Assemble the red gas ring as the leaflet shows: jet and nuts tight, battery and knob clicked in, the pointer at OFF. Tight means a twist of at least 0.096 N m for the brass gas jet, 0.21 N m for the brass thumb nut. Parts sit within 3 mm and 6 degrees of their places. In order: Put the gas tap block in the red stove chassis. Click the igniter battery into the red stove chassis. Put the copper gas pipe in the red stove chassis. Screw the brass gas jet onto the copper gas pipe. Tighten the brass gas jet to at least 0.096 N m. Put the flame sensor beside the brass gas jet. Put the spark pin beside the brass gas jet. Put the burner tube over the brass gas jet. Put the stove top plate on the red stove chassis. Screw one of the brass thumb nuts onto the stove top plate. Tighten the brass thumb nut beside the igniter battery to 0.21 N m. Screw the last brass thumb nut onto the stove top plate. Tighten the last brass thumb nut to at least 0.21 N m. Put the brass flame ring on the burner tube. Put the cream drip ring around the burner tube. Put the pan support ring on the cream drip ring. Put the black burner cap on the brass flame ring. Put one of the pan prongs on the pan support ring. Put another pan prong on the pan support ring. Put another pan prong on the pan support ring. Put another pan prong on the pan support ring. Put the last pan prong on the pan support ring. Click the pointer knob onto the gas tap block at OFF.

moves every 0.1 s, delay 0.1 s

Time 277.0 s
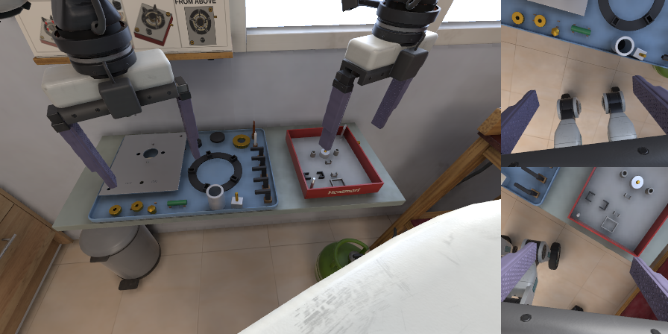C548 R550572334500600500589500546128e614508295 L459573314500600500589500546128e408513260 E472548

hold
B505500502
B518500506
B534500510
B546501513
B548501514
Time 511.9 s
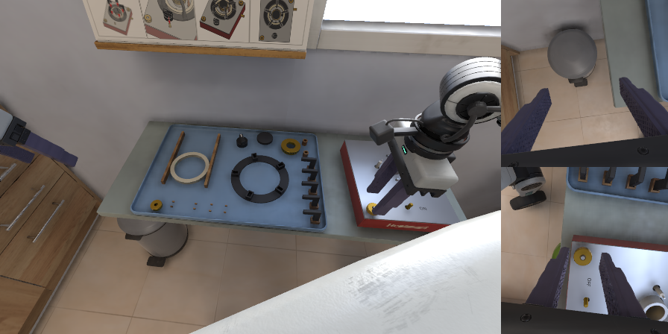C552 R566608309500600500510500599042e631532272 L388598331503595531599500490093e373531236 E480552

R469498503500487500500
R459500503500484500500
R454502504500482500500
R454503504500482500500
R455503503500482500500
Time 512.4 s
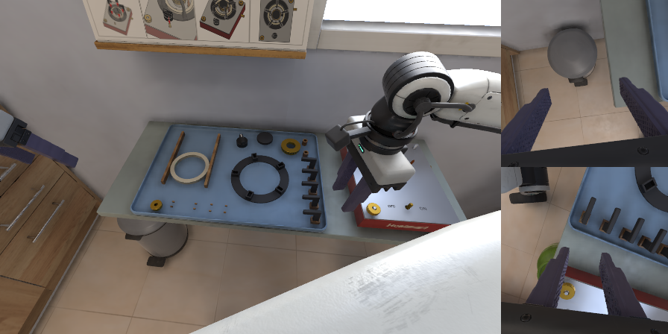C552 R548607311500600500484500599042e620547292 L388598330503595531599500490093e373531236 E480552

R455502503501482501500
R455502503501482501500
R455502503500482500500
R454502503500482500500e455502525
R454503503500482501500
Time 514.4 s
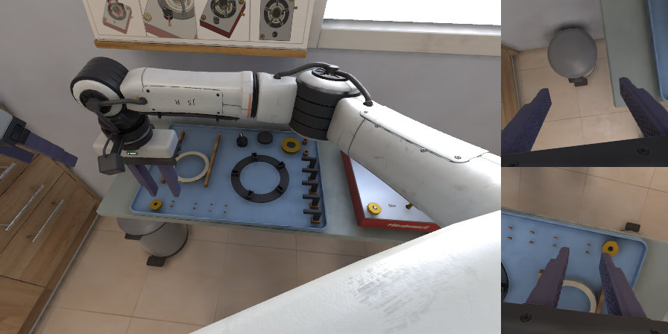C552 R450612318501600499400501504042e524550315 L388597330503595531599500490093e373531236 E480552

R479514501500492501500
R485517501501495501500
R491520500
R497514501
hold
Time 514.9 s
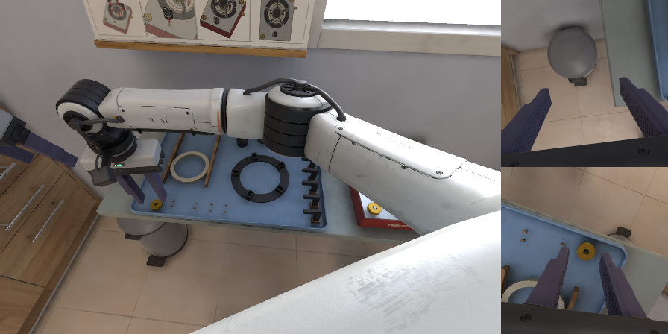C552 R441621318500600500400500492042e515552309 L388597330503595531599500490093e373531236 E480552

R500500500500500500500
hold
hold
R500503499500500500496
R500507499
R499510498
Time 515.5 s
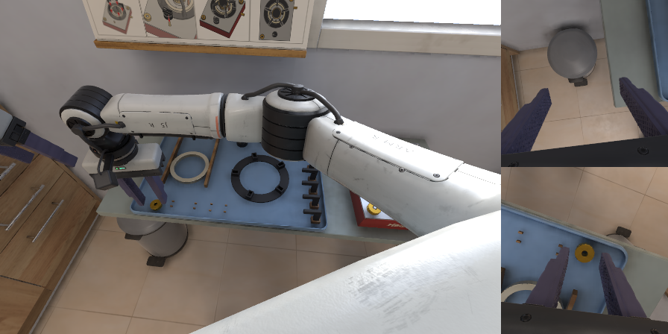C552 R440622318500600500400500492042e515553309 L388597330503595531599500490093e373531236 E480552

R499510498500500500506
R500508499
R500505500
R500504501
R500504500
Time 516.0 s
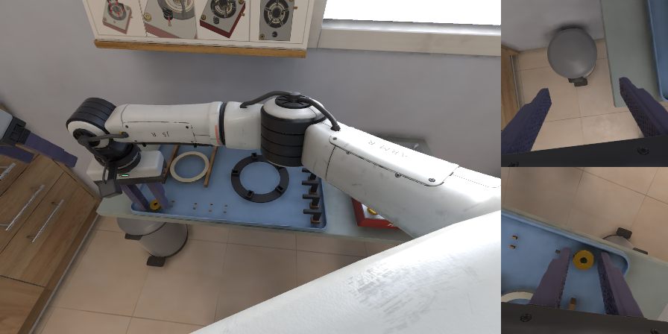C552 R440627318500600500400500492038e514555308 L388597330503595531599500490093e373531236 E480552

hold
hold
hold
R500500500500500500495
hold
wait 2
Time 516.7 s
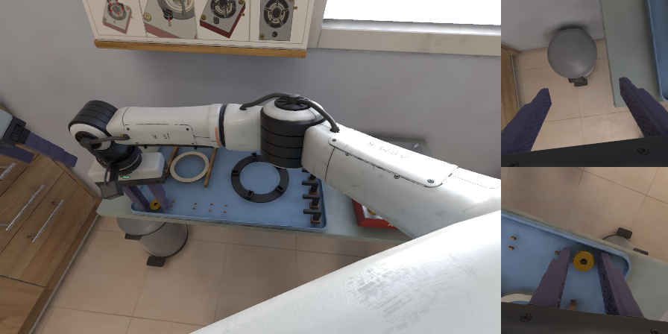C552 R440628318500600500400500492033e514555308 L388597330503595531599500490093e373531236 E480552

R500500500500500500495
hold
R500500500500500500495
hold
hold
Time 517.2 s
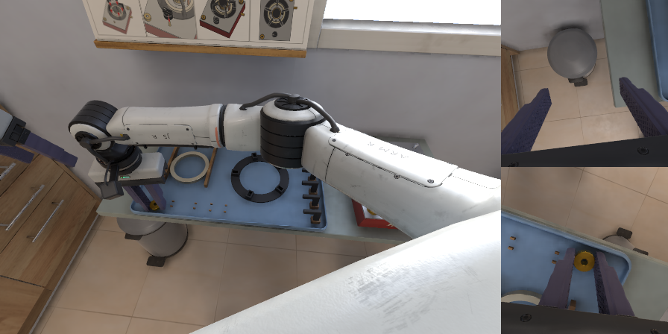C552 R440628318500600500400500492026e514556308 L388597330503595531599500490093e373531236 E480552

hold
R500500500500500500495
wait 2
R500492500
R502484500
R509479501500496500500
R517477501499492500500
R521475502499491500500
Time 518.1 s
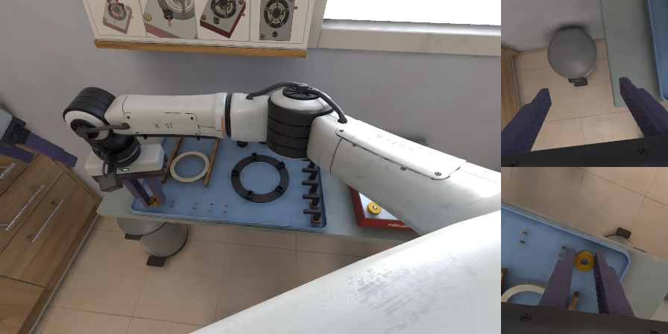C552 R444620318500600500401500486026e519552312 L388597330503595531599500490093e373531236 E480552

R521475502500491500500
R527483503500488499500
R534492505499484499500
R537496506499482499500
R537495506500482500500
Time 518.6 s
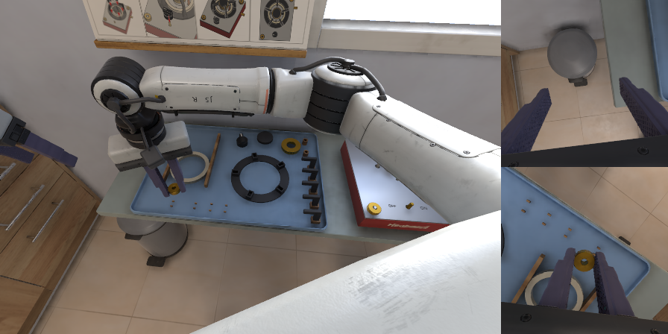C552 R458612320500600500407500464026e531549318 L388597330503595531599500490093e373531236 E480552

R536495505500483500500
R537496505499483499500
R537496506499483499500
R536495506500483499500
R537495505500482499500
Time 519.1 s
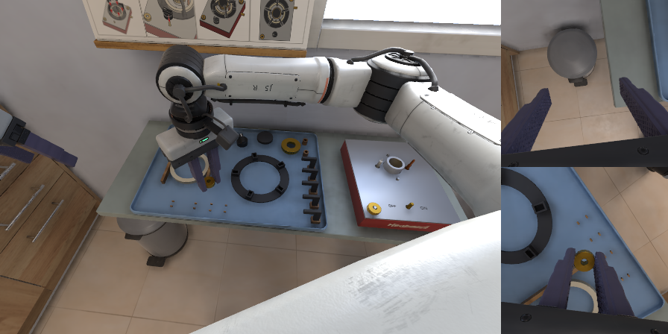C552 R478609323499600500424499435026e551548323 L388597330503595531599500490093e373531236 E480552

R537495505499482499500
R537495506499483500500
R537495506500483500500
R537495505500483499500
R536495506500483499500
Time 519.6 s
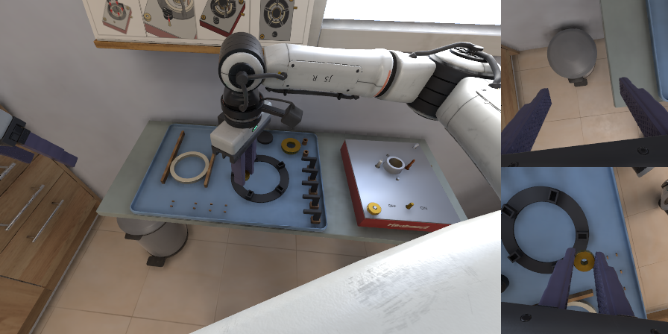C552 R498607326499600500449500414026e572546323 L388597330503595531599500490093e373531236 E480552

R536495506500483499500
R536495506500482500500
R537495506499482500500
R537495506499483499500
R537495506500483499500
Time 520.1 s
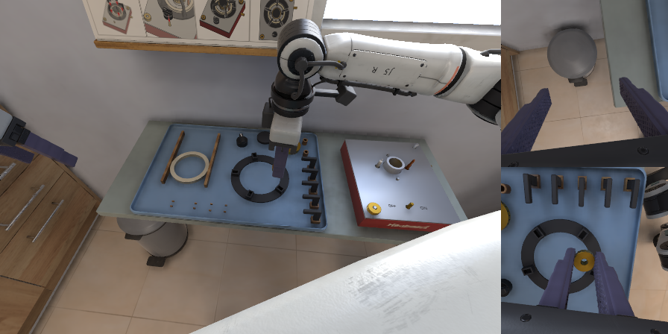C552 R521604329500600500484500401026e594544315 L388597330503595531599500490093e373531236 E480552

R537496506500483499500
R535498507500482500500
R534499509500482500500
R533500509500483499500
R532500510500483499500
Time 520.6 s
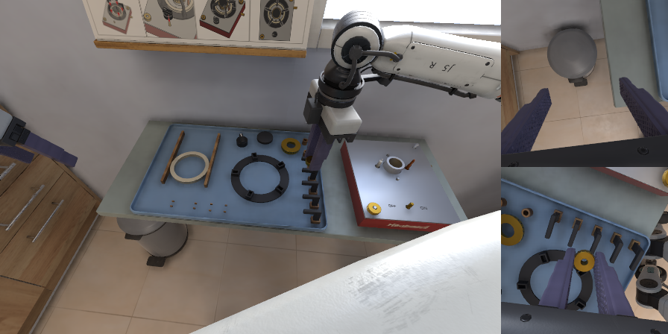C552 R538602333500600500514500401026e607542307 L388597330503595531599500490093e373531236 E480552

R532500510500482500500
R532500510500482500500
R532500510500483499500
R532500510500483499500
R533500510500482500500
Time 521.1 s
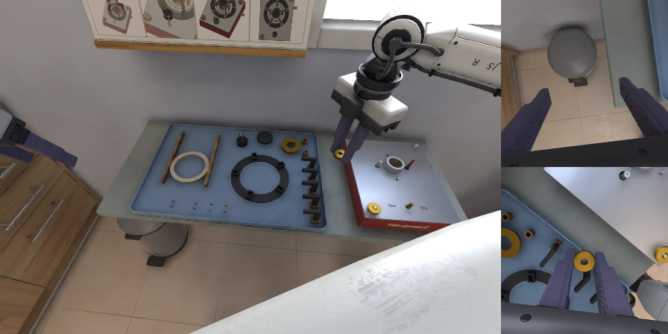C552 R558602339500600500548500412026e619540295 L388597330503595531599500490093e373531236 E480552

R533500510500482500500
R533500510500483499500
R532500510500483499500
R532500510501482500500
R533500510501482500500
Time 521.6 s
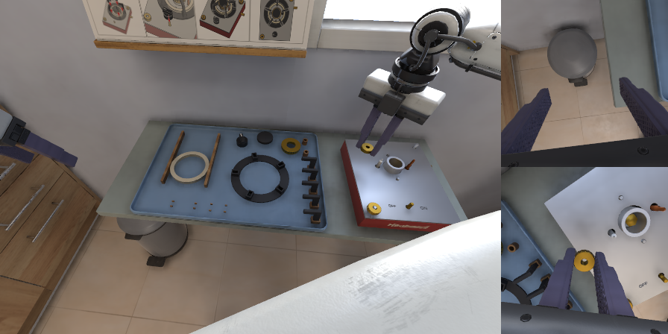C552 R576603344500600500575500434026e625538287 L388597330503595531599500490093e373531236 E480552

R533500510500482499500
R532500510500482499500
R533500510500483500500
R533500510500483500500
R533500509500482499500
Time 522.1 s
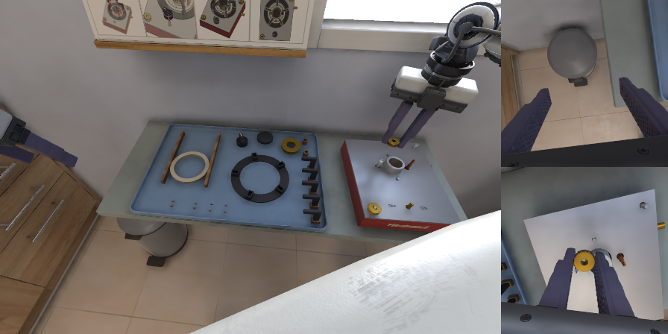C552 R592603349500600500591500459026e627537283 L388597330503595531599500490093e373531236 E480552

R532501509501483499500
R531504510501485500500
R530507511500487500500
R528509512500488499500
R526510511501490499500
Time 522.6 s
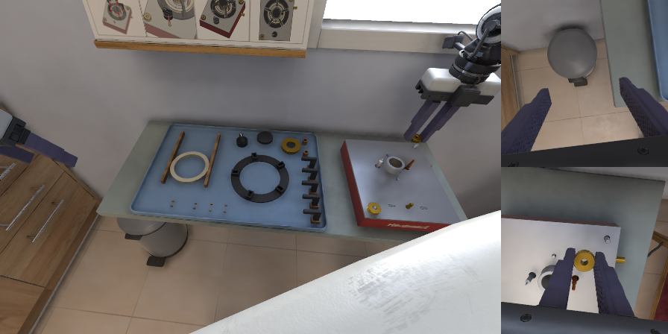C552 R611606355500600500599500489026e627537282 L388597330503595531599500490093e373531236 E480552

R518509507501494499500
R509508504
R505508502
R505507501500500500500
R503504501
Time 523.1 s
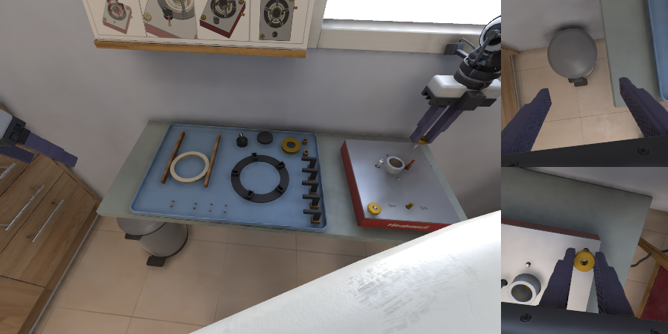C552 R617610357500600500600500494026e627538283 L388597330503595531599500490093e373531236 E480552

hold
hold
hold
R500501500
hold
R499502499
